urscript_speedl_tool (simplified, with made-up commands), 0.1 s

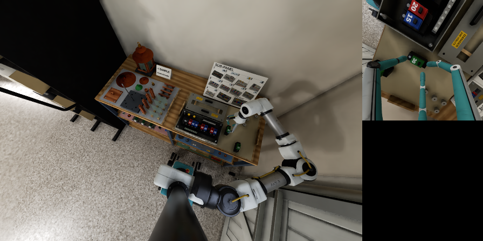R 382 891 313, 0 100 0, 38 0 92, 52, tips 0 -56 200, 18 10 200, -17 10 200. Base. Camera 988, -1 93 37, 100 1 0

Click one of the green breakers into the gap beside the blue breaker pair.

speedl(in_tool([0.001, 0.000, 0.051, 0.00, 0.00, 0.00]), a=5)
rq_move(180)
set_thumb([0.000, 0.000, 0.000])
set_index([0.000, 0.000, 0.000])
set_middle([0.000, 0.000, 0.000])
set_base([0.000, 0.000, 0.00])
